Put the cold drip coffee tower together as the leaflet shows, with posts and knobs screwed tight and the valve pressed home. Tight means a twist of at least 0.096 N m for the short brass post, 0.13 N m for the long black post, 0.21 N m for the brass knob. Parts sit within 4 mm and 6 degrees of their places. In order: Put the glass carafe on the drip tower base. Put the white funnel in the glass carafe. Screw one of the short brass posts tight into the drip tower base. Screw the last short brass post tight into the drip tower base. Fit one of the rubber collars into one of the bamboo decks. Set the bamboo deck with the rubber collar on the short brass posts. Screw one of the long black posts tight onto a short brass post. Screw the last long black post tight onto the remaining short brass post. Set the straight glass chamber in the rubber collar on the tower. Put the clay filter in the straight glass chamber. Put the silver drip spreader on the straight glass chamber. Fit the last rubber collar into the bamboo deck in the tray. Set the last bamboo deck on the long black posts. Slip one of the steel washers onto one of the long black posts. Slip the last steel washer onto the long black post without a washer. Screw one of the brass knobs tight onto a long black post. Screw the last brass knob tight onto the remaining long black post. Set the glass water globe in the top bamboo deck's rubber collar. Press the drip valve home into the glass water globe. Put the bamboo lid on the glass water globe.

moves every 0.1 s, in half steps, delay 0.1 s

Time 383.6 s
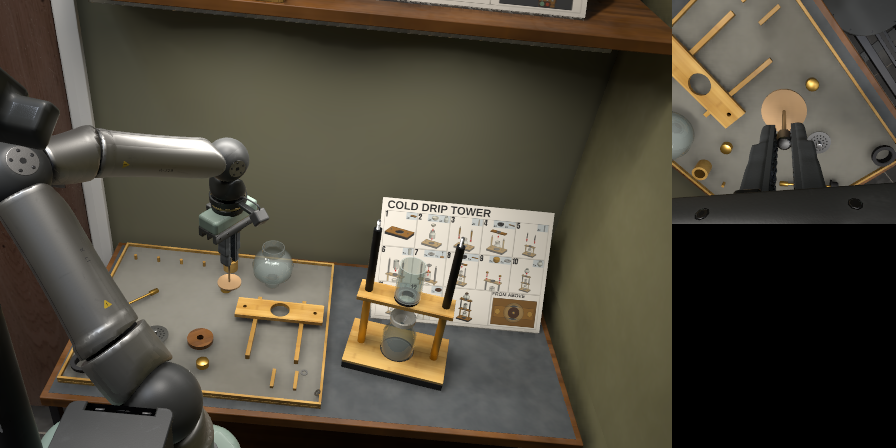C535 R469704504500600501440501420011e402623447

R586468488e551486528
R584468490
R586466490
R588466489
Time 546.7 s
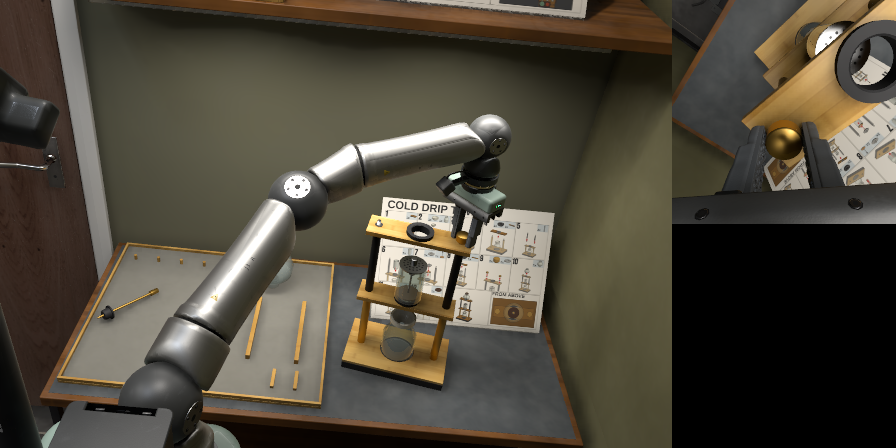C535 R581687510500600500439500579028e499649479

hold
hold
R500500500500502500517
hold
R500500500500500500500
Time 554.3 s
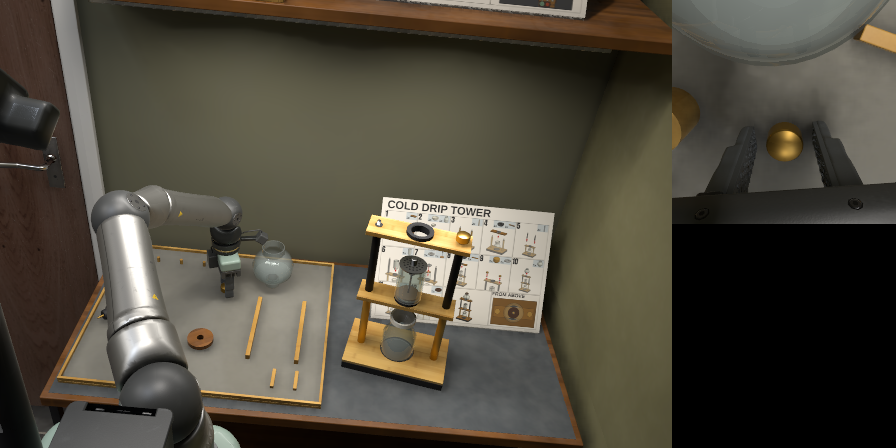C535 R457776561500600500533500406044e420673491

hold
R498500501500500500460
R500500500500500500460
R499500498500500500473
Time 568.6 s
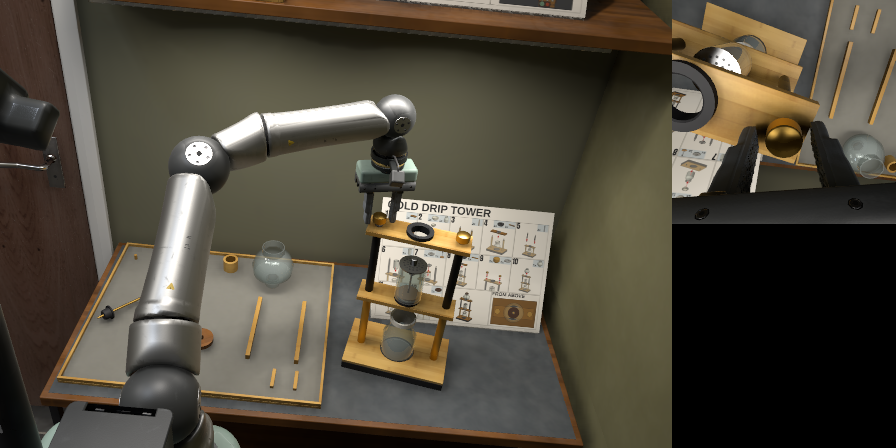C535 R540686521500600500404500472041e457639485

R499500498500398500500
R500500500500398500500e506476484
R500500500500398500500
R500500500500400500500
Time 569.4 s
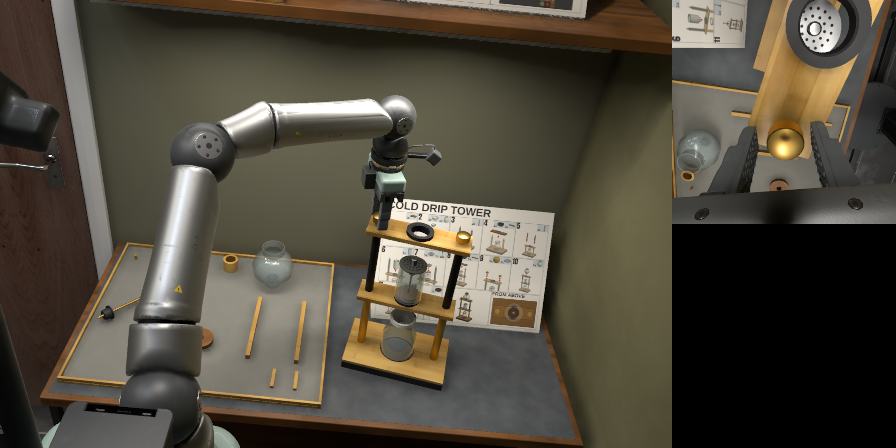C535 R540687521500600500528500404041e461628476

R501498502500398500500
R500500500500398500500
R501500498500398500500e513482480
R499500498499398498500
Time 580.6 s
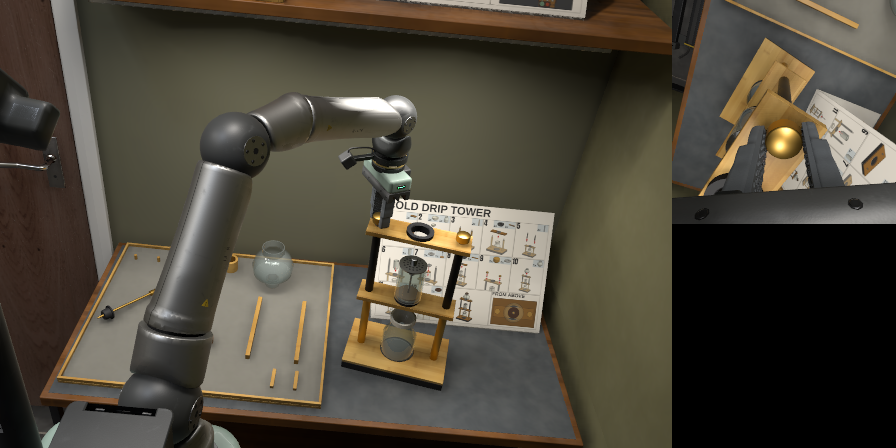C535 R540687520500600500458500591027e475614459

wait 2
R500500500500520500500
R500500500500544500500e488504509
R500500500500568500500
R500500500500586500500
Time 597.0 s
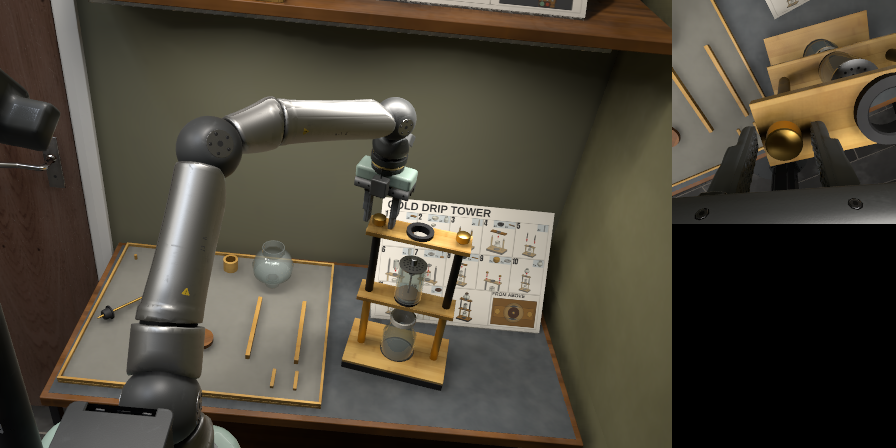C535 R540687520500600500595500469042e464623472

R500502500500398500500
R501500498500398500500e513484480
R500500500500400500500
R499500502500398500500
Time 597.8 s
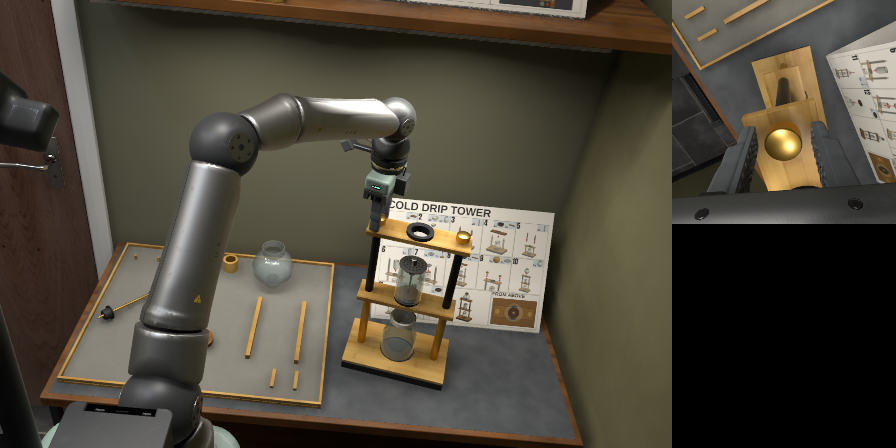C535 R540687520500600500531500595042e471617463

R500500500500402500500e511490487
R500500500500420500500
R498500501500442500500
R500498500500470500500
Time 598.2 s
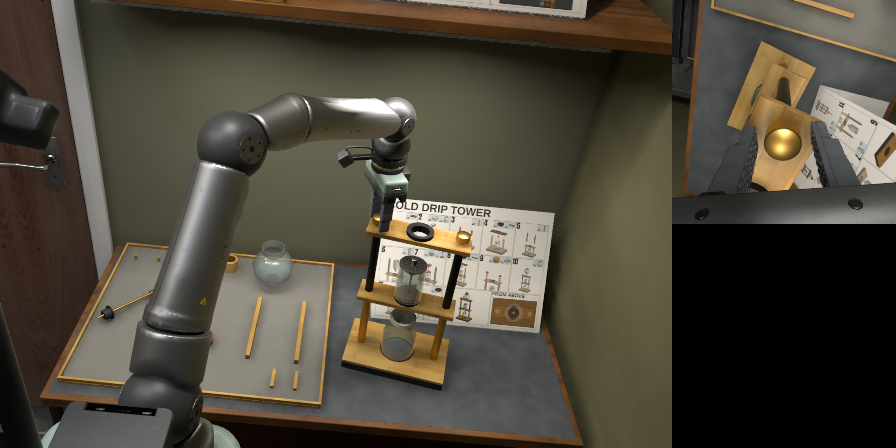C535 R540688520500600500466500594042e474614460

R500500500
hold
hold
R500500500500500500460
R500500500500500500460
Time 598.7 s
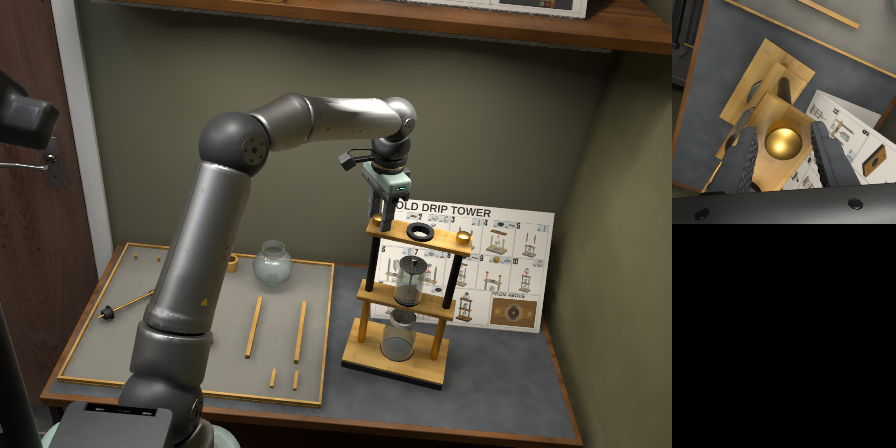C535 R540687520500600500458500591042e475614459

R500500500500500500460
R500500500500500500490
R500500500500500500490
R500500500500500500490
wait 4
R500500500500520500500
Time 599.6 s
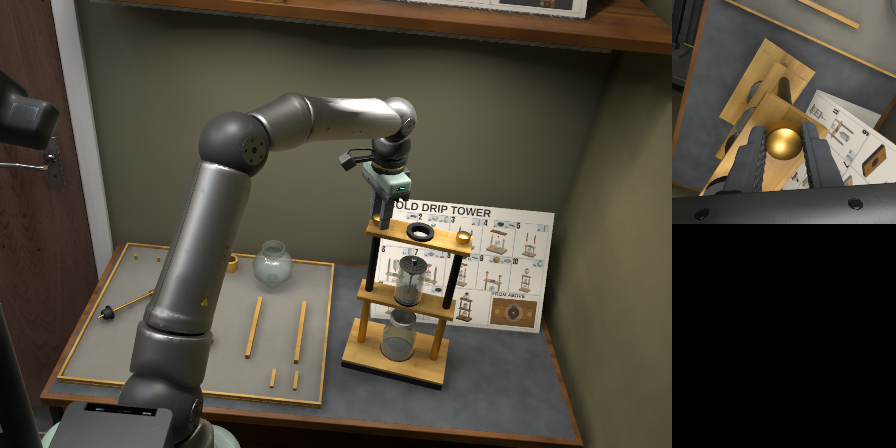C535 R540687520500600500458500591027e475614459

R500500500500544500500
R500500500500568500500
R500500500500586500500e481508515
R500500500500594500500
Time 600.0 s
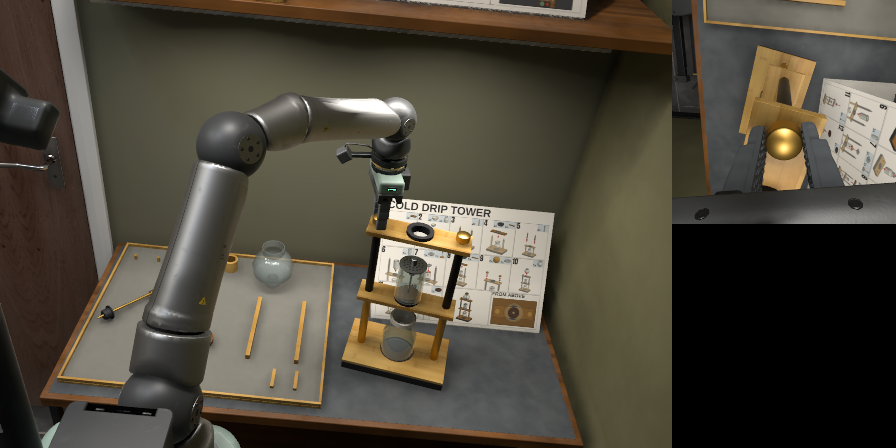C535 R540687520500600500497500600027e474615460

R500500500500596500500
R500500500500596500500
R500500500500596500500e480514520
R500500500500596500500
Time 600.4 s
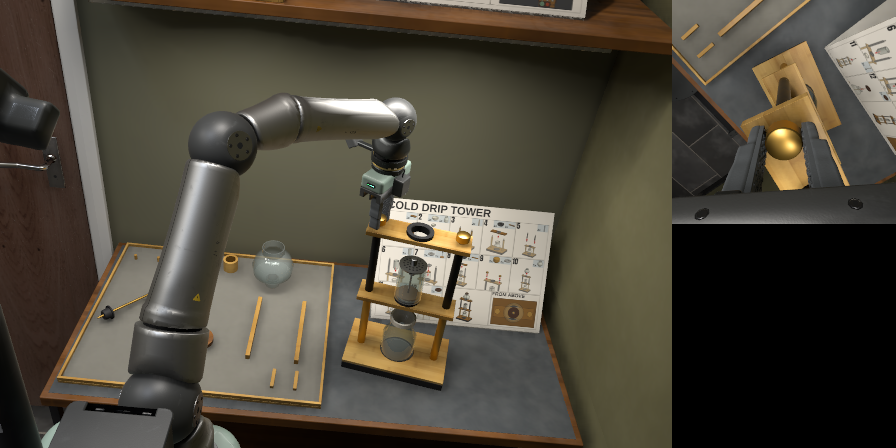C535 R540688520500600500564500577027e470617464

R500500500500596500500
R500500500500596500500
R500500500498596501500e481520523
R500500500498594501500
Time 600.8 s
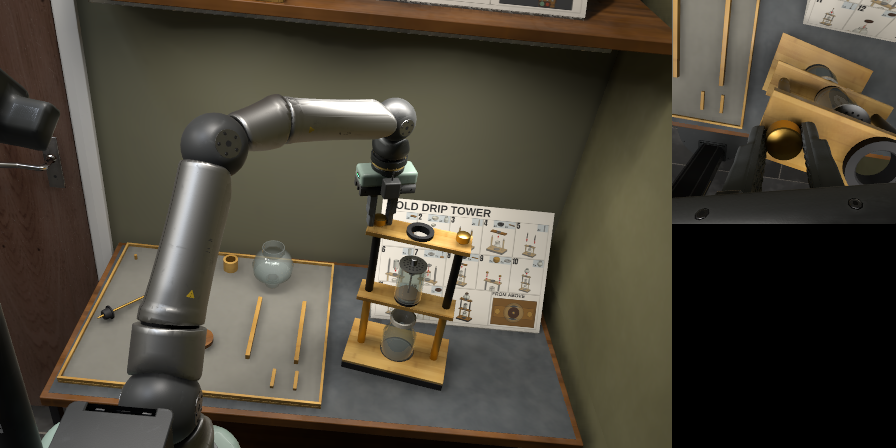C535 R540688520500600500599500514027e467619468

R501500502500594500500
R500500500500596500500
R500500500500594500500e485522522
R501500502500576500500
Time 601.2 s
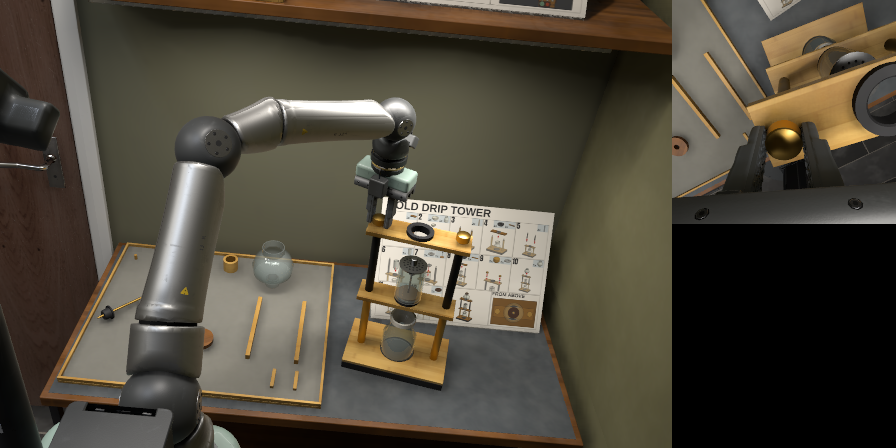C535 R540688521500600500583500444027e463623472

R501500502500554500500
R500500500500528500500
R500500500500510500500
R500500500500502500500
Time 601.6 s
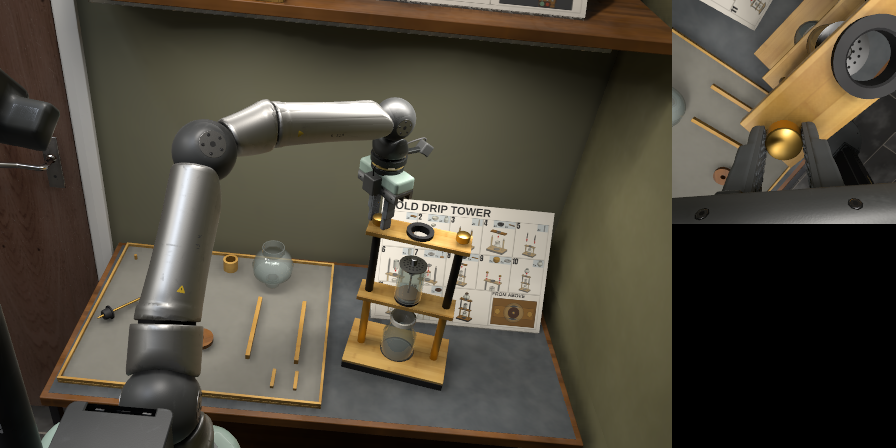C535 R540688521500600500560500420027e461626475

hold
R500500500500502500500
R500500500500520500500
R500500500500542500500
R500500500500568500500e492520517
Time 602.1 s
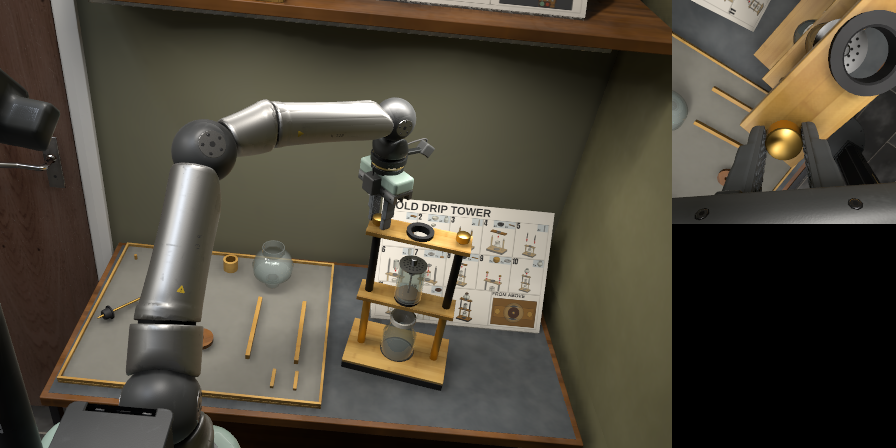C535 R540688521500600500554500416027e461627475

R500500500500586500500
R500500500500594500500
R500500500500596500500e491526521
R500500500500598500500
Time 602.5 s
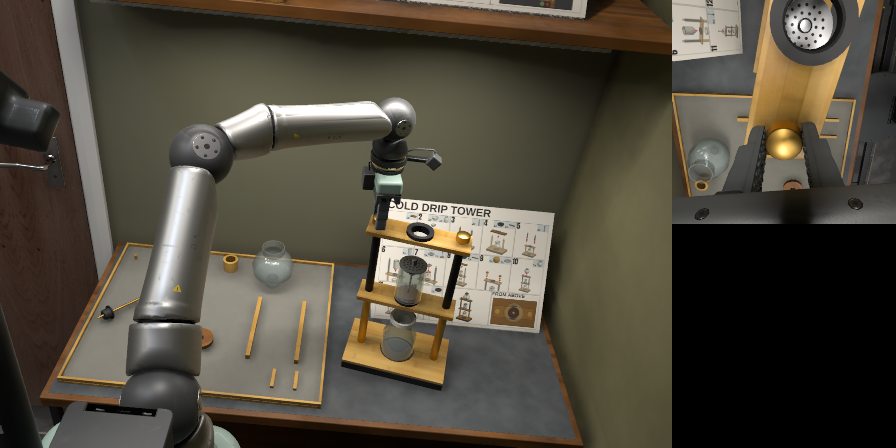C535 R540688520500600500498500400027e459631479

R500500500500598500500
R500500500500596500500e495526520
R500500500500596500500
R500502500500598500500
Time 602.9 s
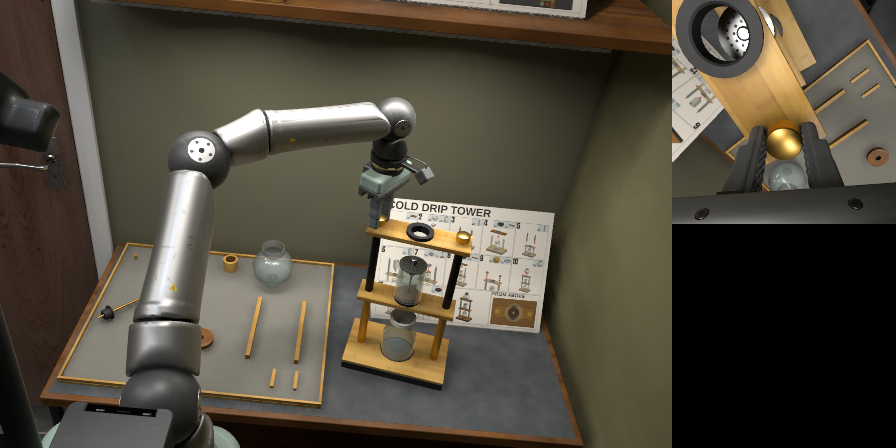C535 R540688520500600500432500427027e458636483

R502502499500598500500e498526517
R502502499500598500500
R500502500500598500500e498526515
R500502500500598500500
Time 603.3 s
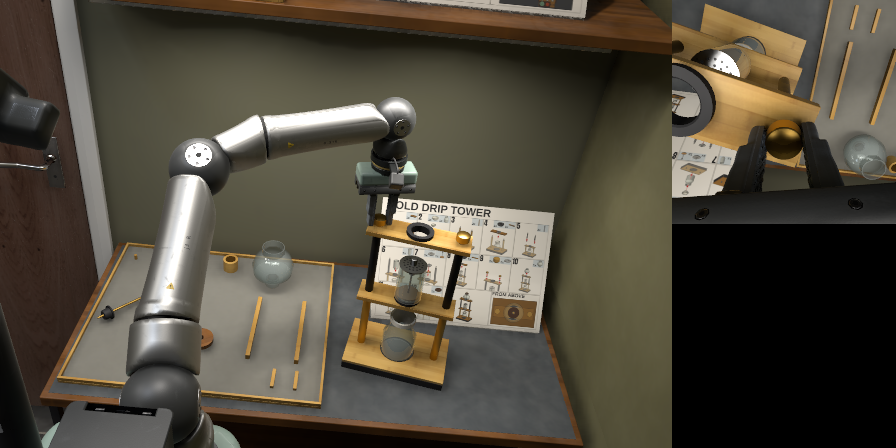C535 R540688520500600500400500491027e457641486

R500502500500594500500e499524513
R499502498500578500500
R500502500500556500500
R500502500500530500500
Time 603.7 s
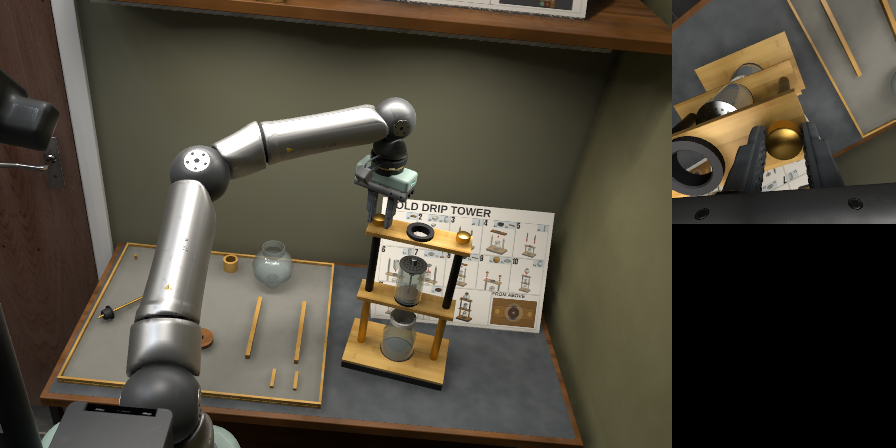C535 R540688520500600500417500555027e457646489

hold
hold
R500502500500524500500
R500502500500544500500e502514508
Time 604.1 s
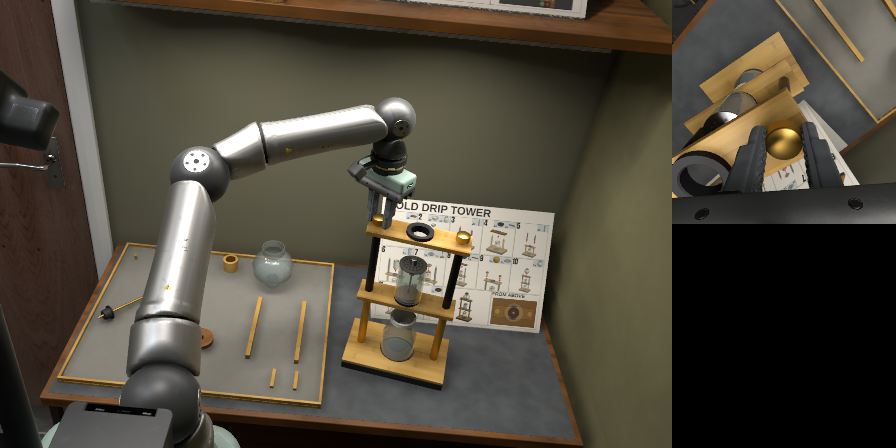C535 R540688520501600500424500566027e457647489

R500502500500550500500
R500502500500548500500
R500502500500530500500
R500502500500512500500
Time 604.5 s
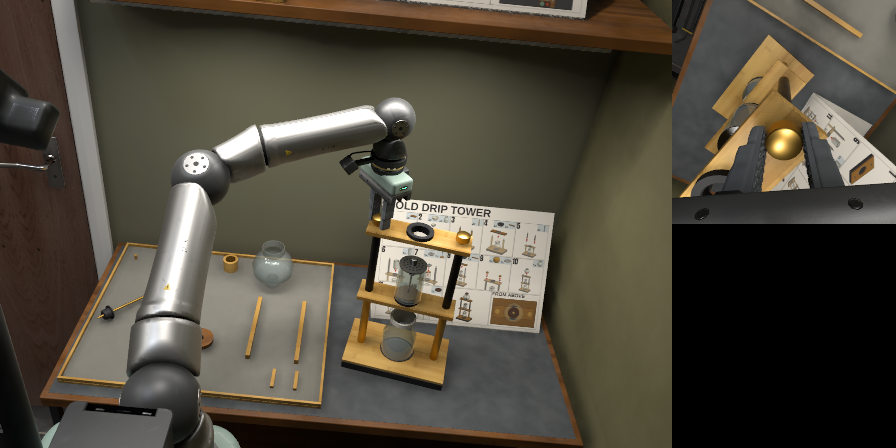C535 R540688520501600500447500585028e457649490

hold
hold
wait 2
R500500500500500500517
hold
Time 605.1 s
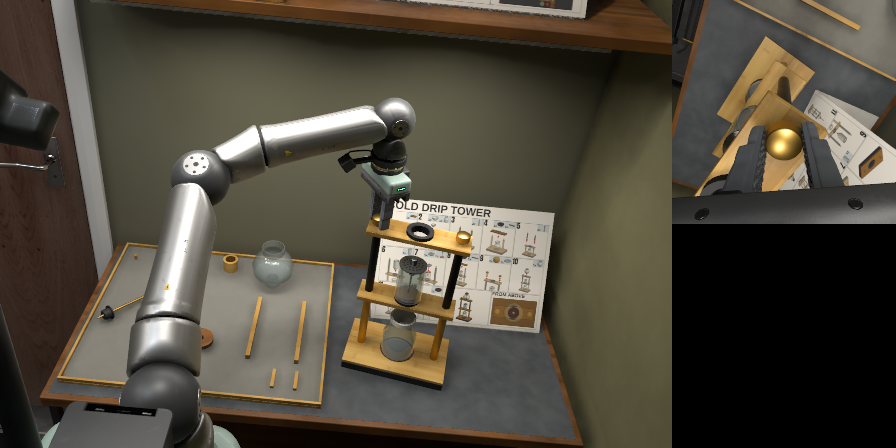C535 R540688520501600500455500589027e457649490

hold
hold
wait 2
R500492500
R500484500
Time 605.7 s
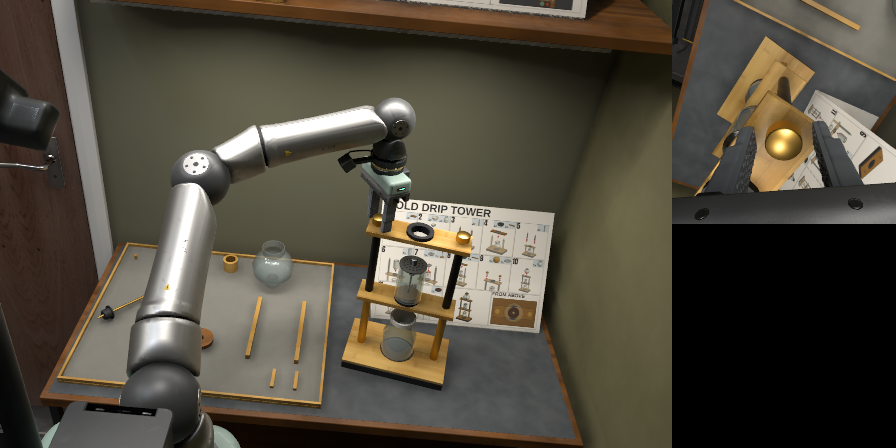C535 R540688520501600500455500589044e457649490

R500472500
R501466502e511490495
R500470500
R500480500
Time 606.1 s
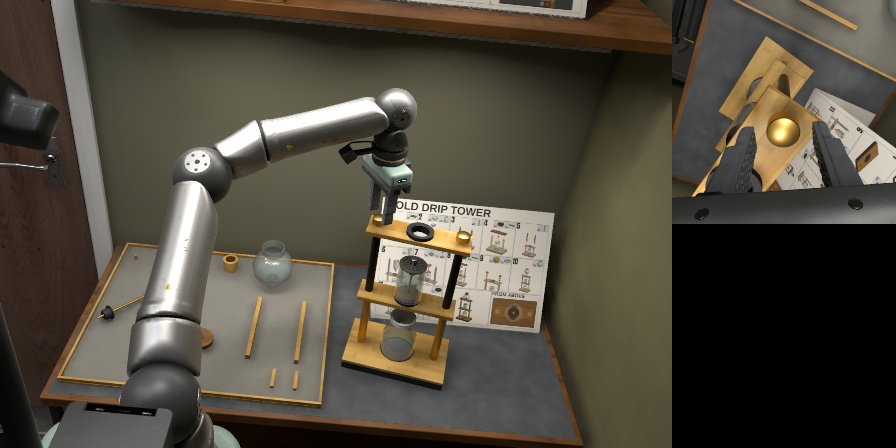C535 R540682520501600500455500589044e458647489

R500488500
hold
hold
R483498506501494498500
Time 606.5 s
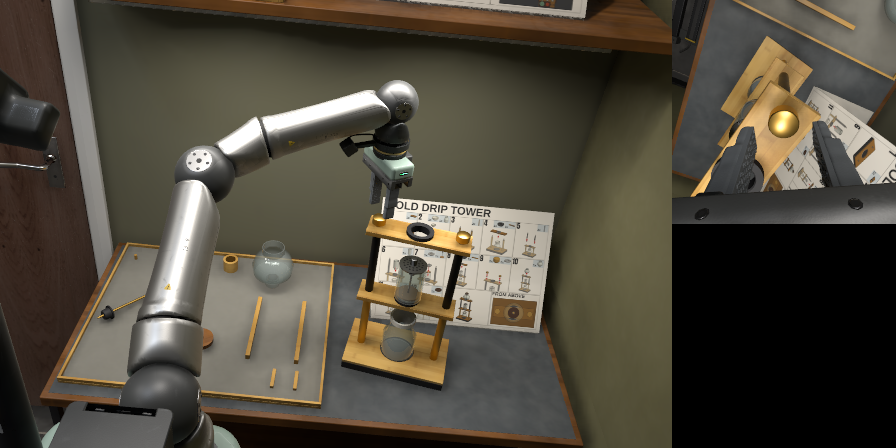C535 R540679520501600500455500589044e459646489

R465496515503486495500
R444494525506478492500e435498498
R432494532508472490500
R427498536509470487500
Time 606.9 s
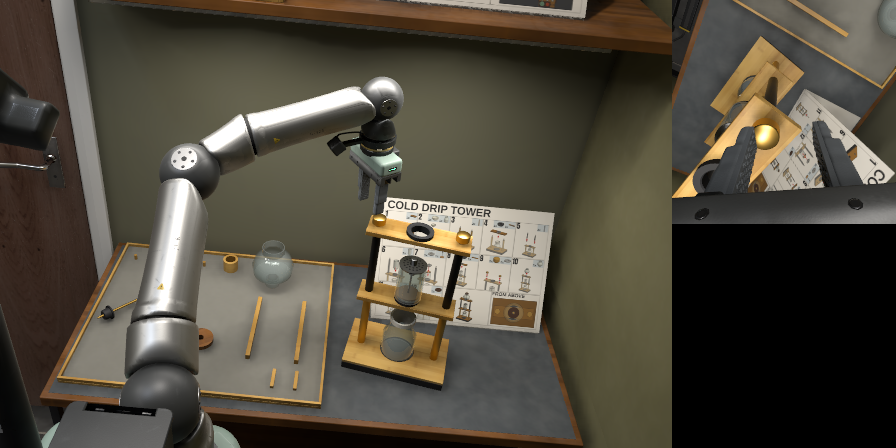C535 R533679523504600503447499585044e450645488

R428506539509470487507
R435524546512472489500e429516489
R443542552512472491509
R447554557512472491500
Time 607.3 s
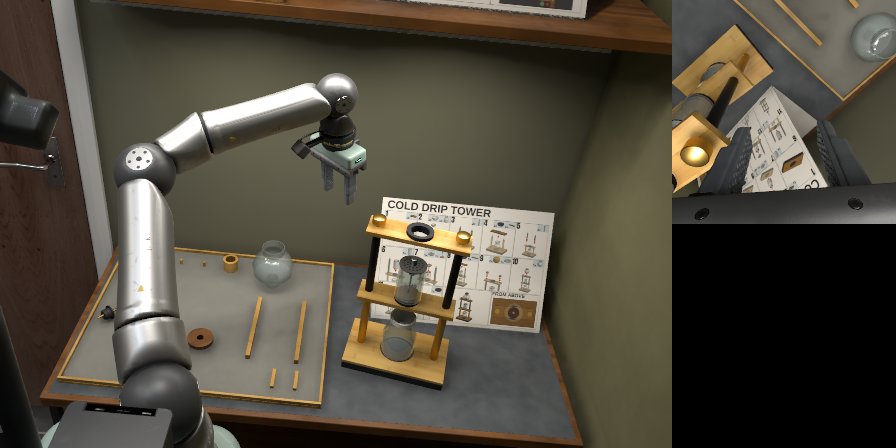C535 R517681532511599513429499570051e433646486

R447556557514472492507
R447558557514472492500e450528497
R449556557514474490506
R449556557512474491500
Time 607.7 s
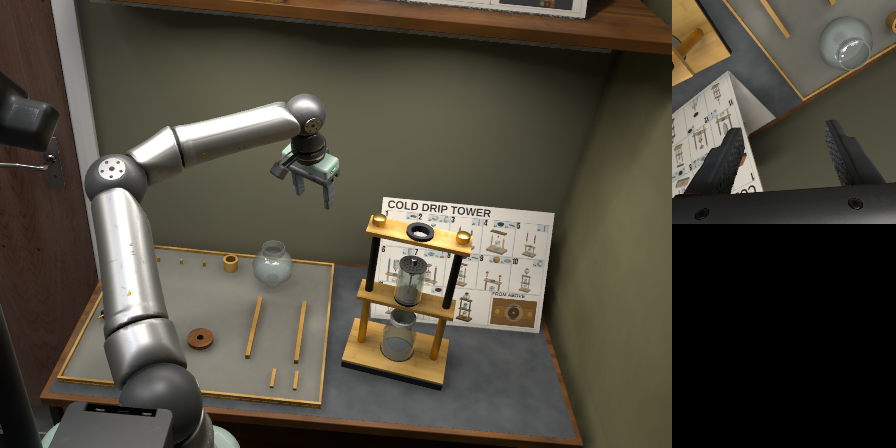C535 R505693545514596525415498553064e421652484

R448556555514472492506
R453556551514474492500e467532494
R456556546513476493500
R467558540509482496500
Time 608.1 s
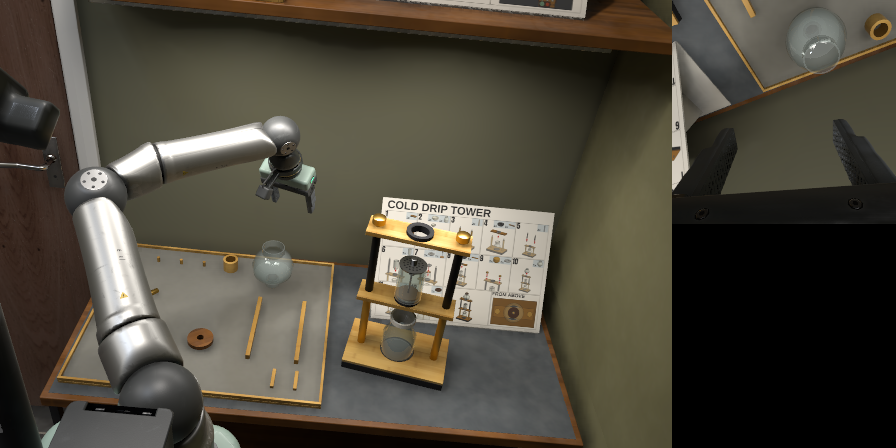C535 R494705557514592538406499535076e413658483

R478558533508488498500e491530506
R483560529506490498500
R484560525506490498500
R484560525506490498500e496532507
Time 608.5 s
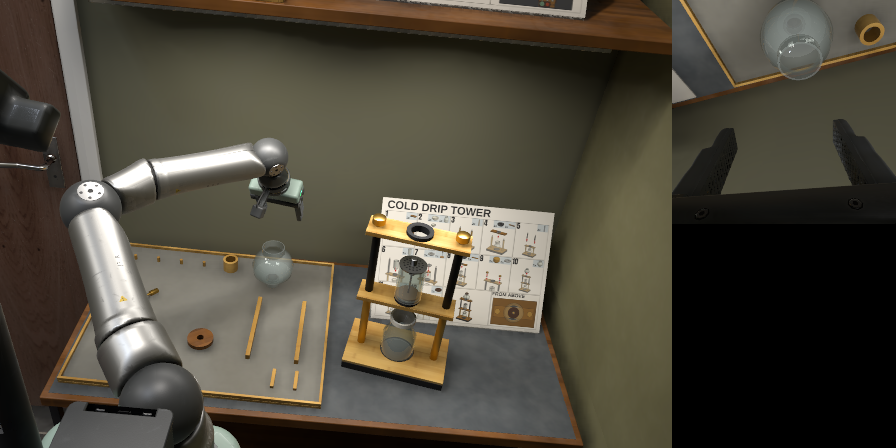C535 R489717564512589544403500525076e410665484

R484558525506492498500
R487548522506494500500
R493532514504494501500
R496516507502496499500e499514502
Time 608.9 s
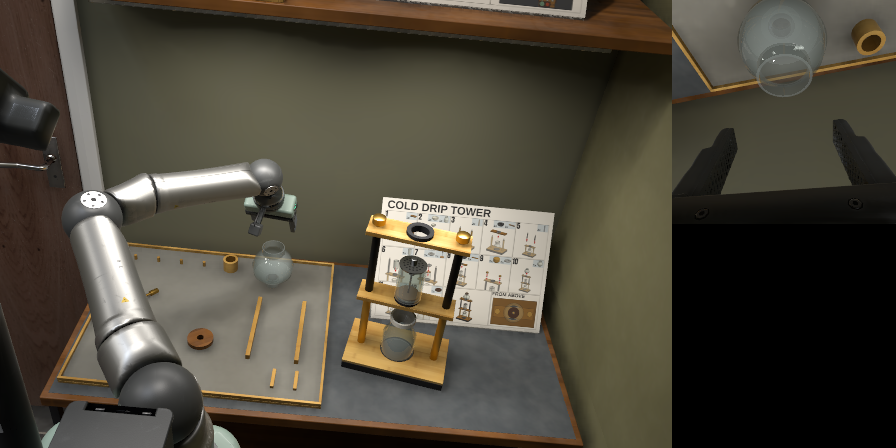C535 R485731570509587549402500518076e410670485

hold
R500500500
hold
R500502500
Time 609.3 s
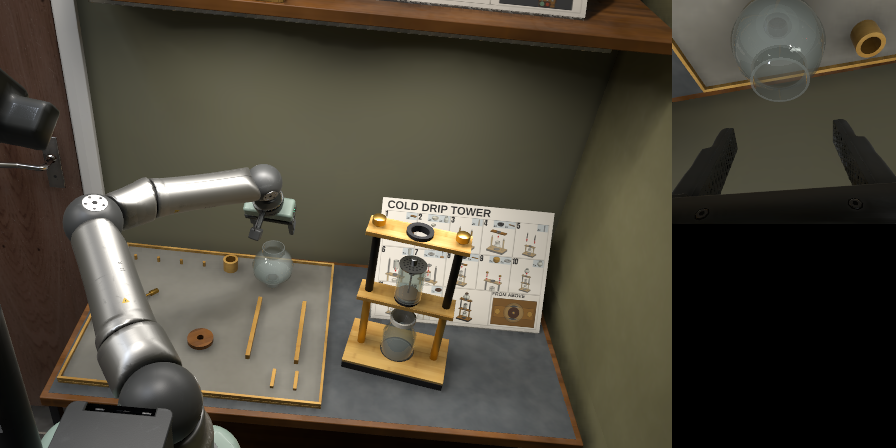C535 R485733571508586550401500516076e410672486

R500508500
R500518500
R500530500
R500540500e499524504
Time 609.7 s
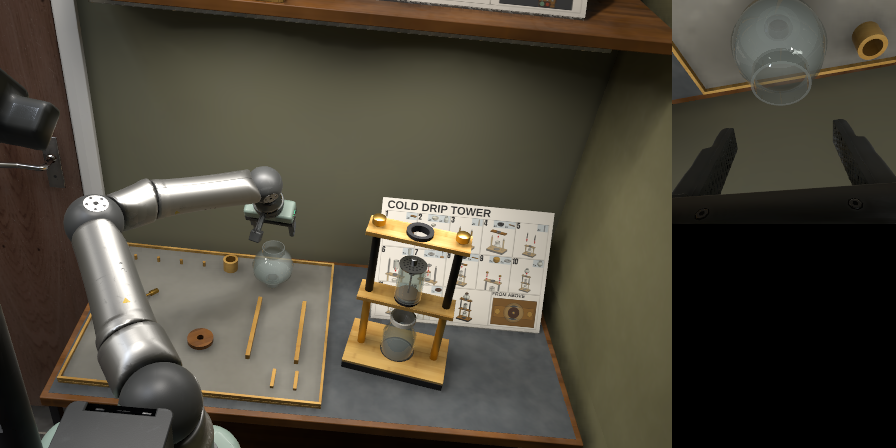C535 R485735571508586550401500516076e410673486

R500540500
R500536500
R501530498
R500524500
